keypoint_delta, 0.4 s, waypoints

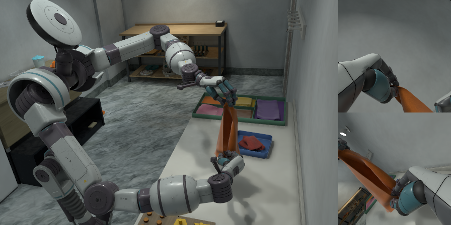R 178 793 1110, -28 24 93, 96 0 28, 0, tips 23 52 151, 31 68 153, 6 61 153. L 212 576 1180, 49 70 -52, -49 71 51, 0, tips 20 -52 151, 29 -69 154, 6 -68 153. Base. Camera 1024, -3 45 89, 100 7 0

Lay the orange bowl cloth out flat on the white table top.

R496484498512527496512526494t503525489i498485494m501492496 L507504508499505508500506508t502494498i500505498m500500500 B500500500
